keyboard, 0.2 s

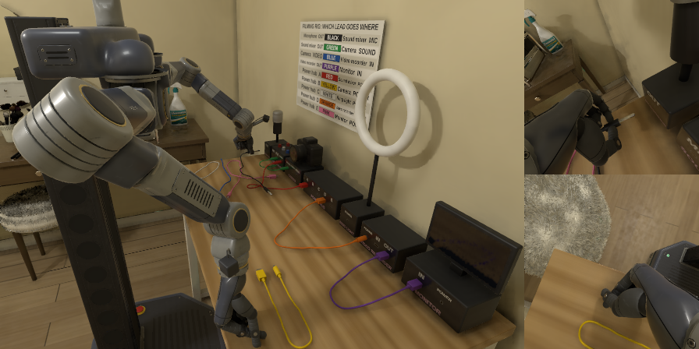R -3 542 423, 69 71 -16, -72 64 -25, 0, tips 30 55 118, 19 40 121, 6 45 63, -10 43 56, -22 42 51. L -52 538 1370, 22 97 8, 34 0 -94, 2, tips 18 -34 106, 19 -57 108, 7 -46 63, -11 -43 56, -22 -41 51. Base. Camera 567, 0 43 91, 100 0 0

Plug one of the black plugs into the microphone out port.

L> d12 w3 k1 x2
